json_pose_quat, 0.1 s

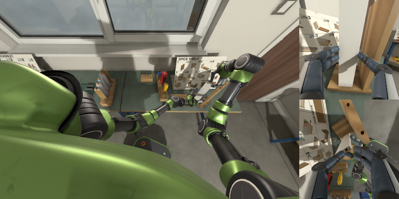R 641 -200 295, 0 0 -100, -87 -50 0, 20, tips 0 -19 146, 12 18 147, -12 18 146. L 646 -188 145, 86 -51 2, -51 -86 -1, 43, tips 0 29 144, 12 -31 146, -12 -31 146. Base. Camera 94 25 831, 43 19 -88, 40 -92 0
{"right": {"position": [0.641, -0.200, 0.295], "rotation": [0.001, -0.866, 0.499, -0.001], "gripper": 0.020, "thumb": [0.000, -0.019, 0.146], "index": [0.012, 0.018, 0.147], "middle": [-0.012, 0.018, 0.146]}, "left": {"position": [0.646, -0.188, 0.145], "rotation": [0.189, 0.674, -0.188, 0.689], "gripper": 0.043, "thumb": [0.000, 0.029, 0.144], "index": [0.012, -0.031, 0.146], "middle": [-0.012, -0.031, 0.146]}, "base": [0.000, 0.000, 0.000]}

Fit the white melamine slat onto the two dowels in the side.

{"right": {"position": [0.641, -0.200, 0.294], "index": [0.012, 0.018, 0.146]}, "left": {"rotation": [0.191, 0.674, -0.188, 0.689], "gripper": 0.046, "thumb": [0.000, 0.031, 0.144], "index": [0.012, -0.034, 0.146], "middle": [-0.012, -0.034, 0.146]}}
